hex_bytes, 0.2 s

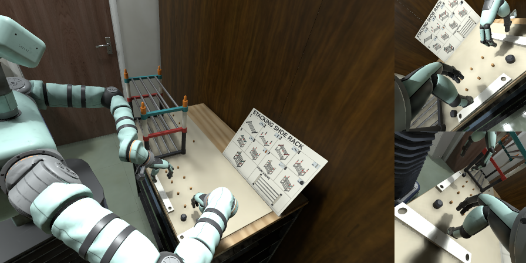R 57 713 450, 0 100 1, -47 -1 88, 44, tips 13 11 104, 21 67 105, 5 68 105. L -96 658 556, 0 100 2, -87 1 -49, 44, tips 12 -11 104, 20 -68 105, 5 -67 105. Base. Camera 783, 4 60 80, 100 -7 0

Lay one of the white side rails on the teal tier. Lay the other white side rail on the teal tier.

7DC70D8BA8078027A774B8008008008008008008008008008518099F57EE80E7FA73E800800800800800800800800800800800800
